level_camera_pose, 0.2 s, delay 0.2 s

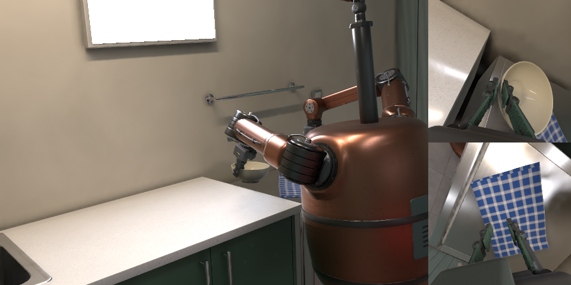R 424 537 2079, 0 100 0, -100 0 10, 40. L 73 548 2088, -24 80 55, 70 -24 67, 11. Camera 1494, -1 19 98, 100 7 0
R606634770500600500400500510040 L518637772476580555570476567011

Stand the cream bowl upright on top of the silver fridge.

L518642772477580555570475566000
